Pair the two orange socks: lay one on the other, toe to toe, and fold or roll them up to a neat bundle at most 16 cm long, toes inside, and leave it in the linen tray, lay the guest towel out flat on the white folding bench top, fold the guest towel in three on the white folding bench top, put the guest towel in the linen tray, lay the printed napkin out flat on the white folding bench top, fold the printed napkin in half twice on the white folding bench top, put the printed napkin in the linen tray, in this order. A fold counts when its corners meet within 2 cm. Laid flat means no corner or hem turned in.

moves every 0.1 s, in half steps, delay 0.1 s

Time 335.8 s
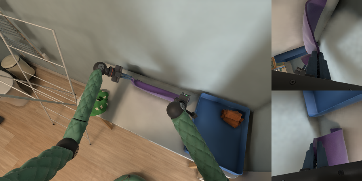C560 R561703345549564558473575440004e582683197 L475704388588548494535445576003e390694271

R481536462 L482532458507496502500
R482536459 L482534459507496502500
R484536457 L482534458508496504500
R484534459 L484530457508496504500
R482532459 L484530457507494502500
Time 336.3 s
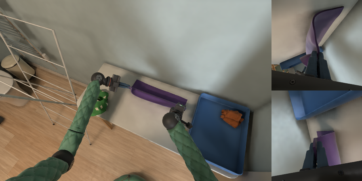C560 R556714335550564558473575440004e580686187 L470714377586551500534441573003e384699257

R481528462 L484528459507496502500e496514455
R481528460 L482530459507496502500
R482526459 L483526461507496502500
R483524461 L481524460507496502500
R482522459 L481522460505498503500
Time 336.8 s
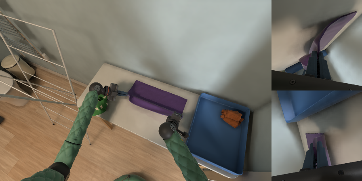C560 R551721325549564558473575440004e578689179 L465722367585552506533438571003e380702243

R482520458 L481520462505498503500
R482520458 L483516461505498503500
R486516465e499502479 L486512463504498501500e498504461
R492510475 L490504476
L496500489502498499500
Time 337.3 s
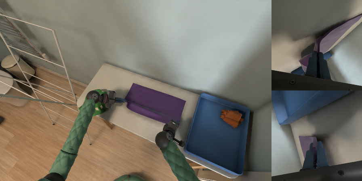C560 R547726316550564558473575440004e577690171 L461726358584553509532436569003e377703232

hold
hold
hold
L499496498
R499496496 L499496498
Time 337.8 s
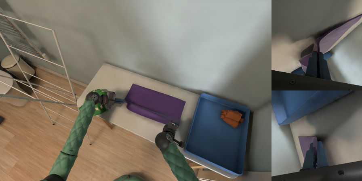C560 R547726316550564558473575440004e577690171 L461726358584553510532435569003e377703232

R497496497 L498496501
hold
hold
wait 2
R494510483 L491506486
R489518472503500501506 L484514476500500500514
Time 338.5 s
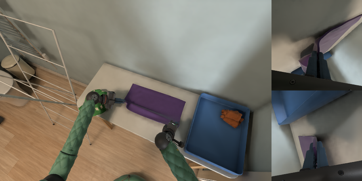C560 R547726316550564558473575440004e576690171 L461726358584553510532435569003e377703231

R490514476 L487510479500500500507
L495500491502500499500
hold
hold
hold
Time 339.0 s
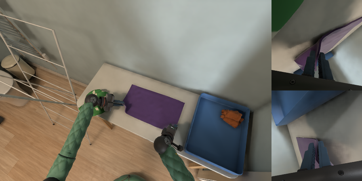C560 R545729312549564559472576441010e576691168 L459729355584553510532435569009e376703229

R499498498500500500510 L501496497500500500511
R499496496
L499496496
hold
R501498497500500500510 L499498498500500500510
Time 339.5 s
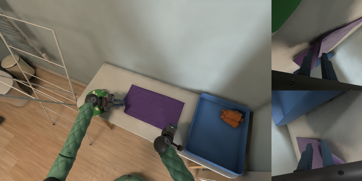C560 R545729312549564559472576441020e576691168 L459728355584553510532435569020e375703228

hold
R499496496500500500503 L497496499500500500505
R494490481 L487490500
R490484463 L473484500500500500505
R489478453 L466480499
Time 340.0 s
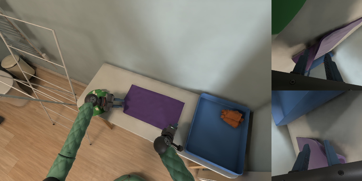C560 R544728310549564559472576441033e576691165 L457728355584553510532435569040e373703229

R486474452500502500505 L465476495500498500500
R490474463500506506500 L473476494495490504500e497500490
R496476474501512515503 L482478497490480508504
R498478482501514516500 L491478497486474509500
R494478483501514516503 L490478495486472509500
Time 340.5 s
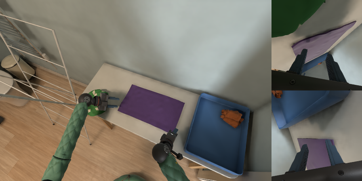C560 R542722300548567556464573443041e575691159 L450722355581556516527440576044e372702224

R494476483502514518500e491506497 L489478493486474509500
R496476482502514518500 L489478493486474509504
R498476486501514516500 L490476495486474509500
R496476489501514516505 L490474495486472509503e528506489
R496476489502514518500 L489474493486472509500
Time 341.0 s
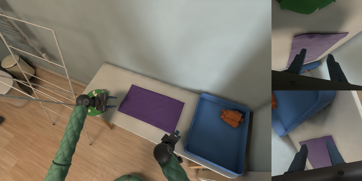C560 R541716296543574551445567450049e572693157 L447717353571565527511453588051e376704219

R498478488502514518503 L489476493486474509500
R496476489503514516500 L489474493486474509500
R497472490503516516503 L491472492486474509504e537506498
R497470490502514518500 L491472492486474509500
R499468490502514518500 L493472492486472509500
